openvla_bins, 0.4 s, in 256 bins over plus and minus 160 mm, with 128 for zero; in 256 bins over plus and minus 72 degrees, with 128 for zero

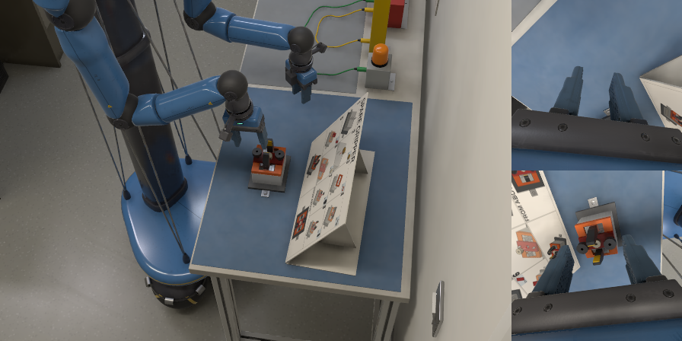R -13 -78 1846, 20 58 79, -95 -10 31, 65. L 138 -231 2070, 6 57 82, 55 66 -51, 36. Base. Camera 1682, -6 -57 -82

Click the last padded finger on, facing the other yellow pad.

94 122 96 127 146 126 255 128 128 128 128 128 128 99 128 128 128
